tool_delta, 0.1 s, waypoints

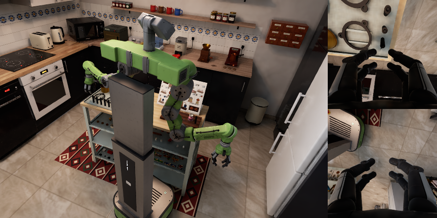R 417 1016 876, -2 100 -10, 98 0 -19, 31, tips 18 -24 147, 18 23 146, -18 24 147, -18 -24 146. L -612 983 1624, -9 100 2, -27 0 -96, 25, tips 19 20 147, 18 -21 146, -18 -21 147, -18 20 146. Base. Camera 1109, 3 58 82, 100 -6 0

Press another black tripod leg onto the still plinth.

R501501500500500500499t500501500i500499500m500500500r500500500 L500499509500499501501i500500500m500501499r500499500 B501501499
